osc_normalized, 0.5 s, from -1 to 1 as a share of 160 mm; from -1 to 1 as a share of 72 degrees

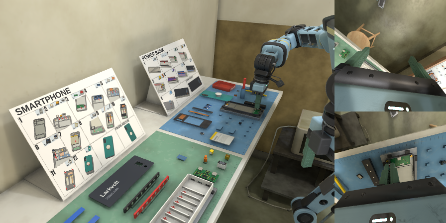R 309 -327 860, -1 0 -100, 36 93 0, 4. L 290 389 1041, 0 0 -100, -25 97 0, 110. Base. Camera 530 855 1418, 15 -87 -46, -98 -17 0

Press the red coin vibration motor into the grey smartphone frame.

[0.006, 0.010, -0.023, 0.000, 0.000, 0.000, 0.99, 0.000, 0.000, 0.000, 0.000, 0.000, 0.000, -1.00, 0.000, 0.000, 0.000]
